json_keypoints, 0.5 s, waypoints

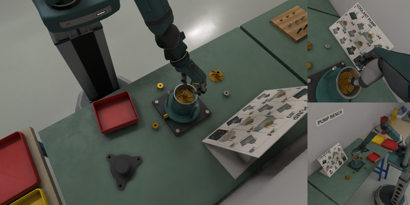R 564 286 189, 0 2 -100, 89 46 1, 40, tips 15 19 124, 21 74 125, 4 74 125. Base. Camera 841 -34 837, -39 22 -89, 48 88 0
{"arm": {"points": [563.6, 284.0, 309.3, 537.5, 272.2, 189.0, 590.5, 299.4, 189.6], "thumb": [15.3, 19.5, 124.2], "index": [21.1, 73.9, 125.2], "middle": [4.2, 74.1, 125.4]}, "base": [0.0, 0.0, 0.000]}

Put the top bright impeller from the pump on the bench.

{"arm": {"points": [561.8, 269.4, 264.1, 535.3, 256.1, 144.0, 588.7, 283.2, 144.2], "thumb": [15.3, 19.6, 124.2], "index": [21.1, 74.1, 125.2], "middle": [4.2, 74.5, 125.3]}}
